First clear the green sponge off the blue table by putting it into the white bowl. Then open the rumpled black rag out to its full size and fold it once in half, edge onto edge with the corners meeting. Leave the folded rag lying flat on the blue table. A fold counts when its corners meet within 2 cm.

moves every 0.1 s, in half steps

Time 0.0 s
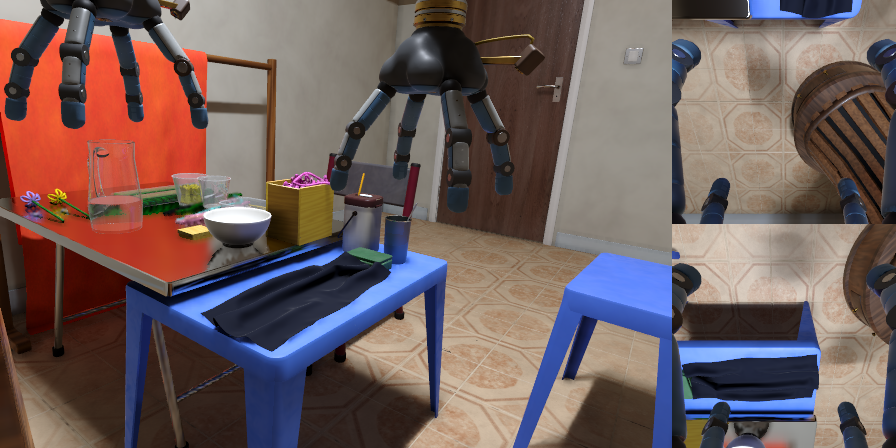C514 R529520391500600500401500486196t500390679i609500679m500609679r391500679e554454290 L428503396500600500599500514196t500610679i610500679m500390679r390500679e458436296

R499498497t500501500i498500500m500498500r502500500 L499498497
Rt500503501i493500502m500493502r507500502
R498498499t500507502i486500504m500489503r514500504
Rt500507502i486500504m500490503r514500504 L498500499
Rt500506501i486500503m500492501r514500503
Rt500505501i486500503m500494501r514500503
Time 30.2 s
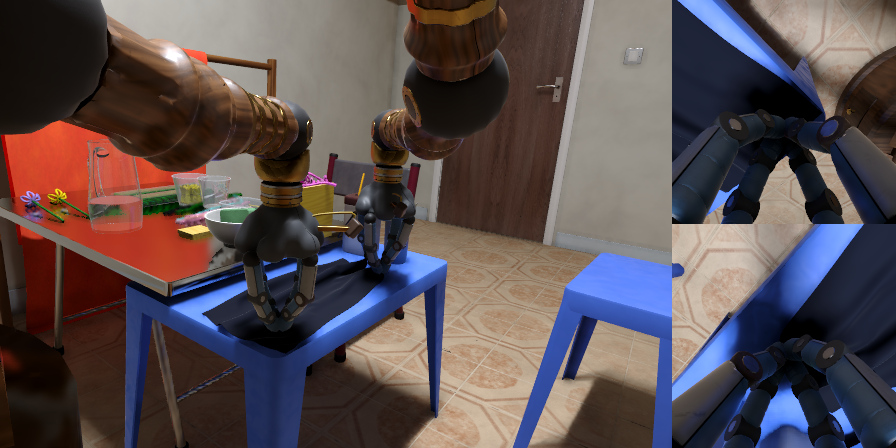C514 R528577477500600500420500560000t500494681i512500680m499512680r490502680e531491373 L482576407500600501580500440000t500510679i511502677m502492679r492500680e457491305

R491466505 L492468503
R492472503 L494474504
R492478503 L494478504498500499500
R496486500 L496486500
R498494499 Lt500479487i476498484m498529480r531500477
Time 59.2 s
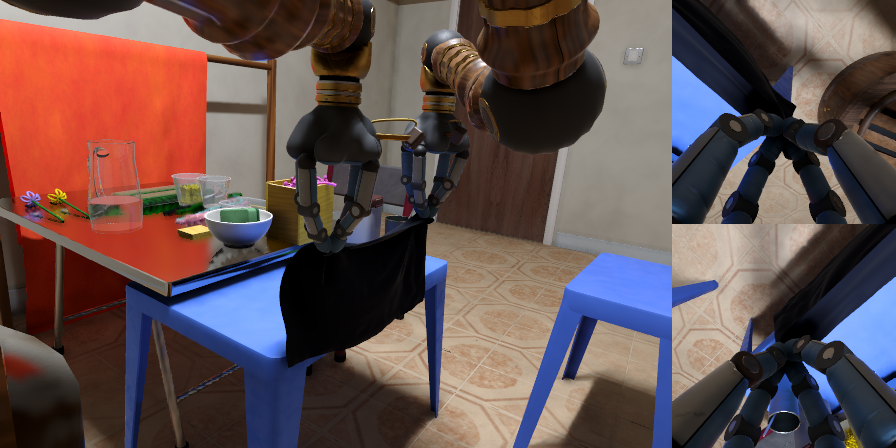C514 R545544463499600499420500560000t500494681i512500680m500511680r490502680e548493360 L498543401499600500580501440001t500509680i513500679m500488679r489501679e470477300

R418512558 L419514556e483508543
R416502559 L417506560
R418504558 L420506559
R421516557 L421518557
R427536554 L428540552
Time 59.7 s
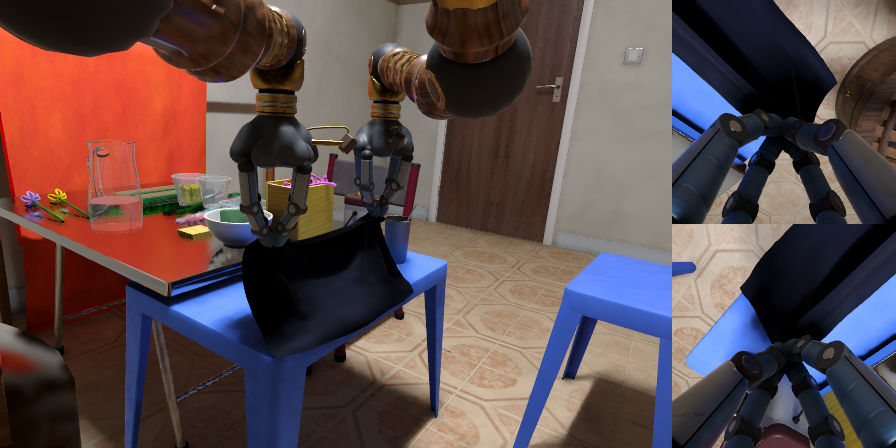C514 R523548480500600499420501560000t500494681i512500680m500511680r490502680e537486376 L476548418500600500580500440001t500509680i514500679m500488679r489501679e464480313

R435554546 L435558546
R452564534 L450566534
R472564520 L472564517e478514523
R505546494 L506548492
R532524471 L534526472
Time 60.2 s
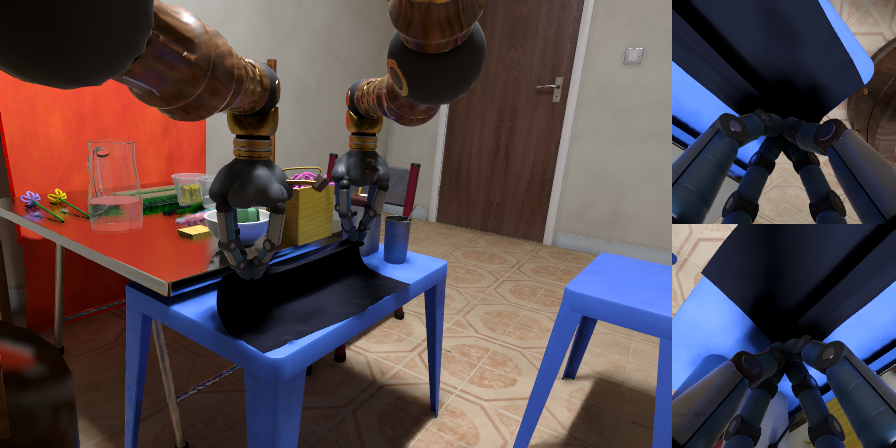C514 R516564485500600499420501560000t500494681i512500680m500511680r490502680e527482383 L470564423500600499580500440001t500509680i514500679m500488679r489501679e458484320

R539510466 L541510466503500499500
R531504473 L531504473
R516500486 L516500486
hold
hold
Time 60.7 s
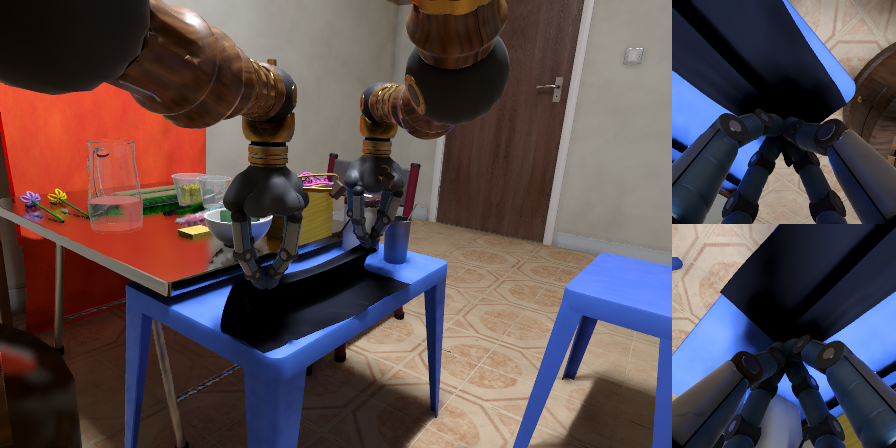C514 R522565480500600500420500560000t500494681i512500680m500511680r490502680e532487377 L475565418500600500580500440001t500509680i514500679m500488679r489501679e459485315

L498498499
hold
hold
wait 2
R501496498
hold
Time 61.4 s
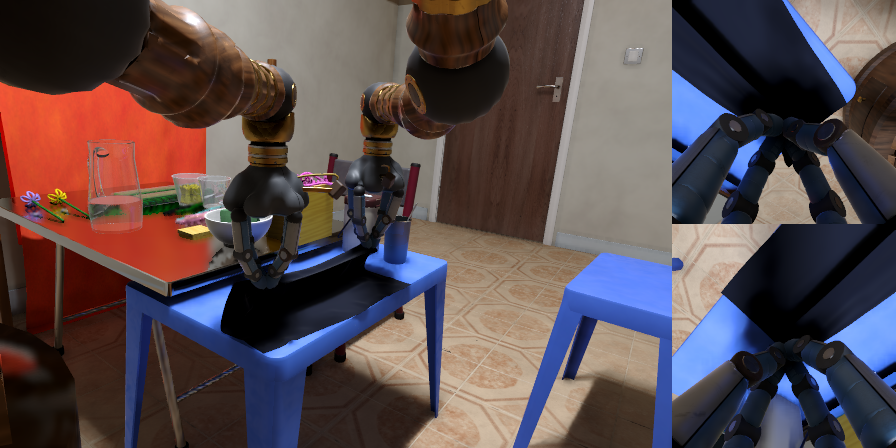C514 R522565480500600500420500560000t500494681i512500680m500511680r490502680e532487377 L475565418500600500580500440001t500509680i514500679m500488679r489501679e459485315

hold
hold
R488486507e499484515 L495488506
R477472520 L489478514
R469464532 L482472523
R460462536 L475470528
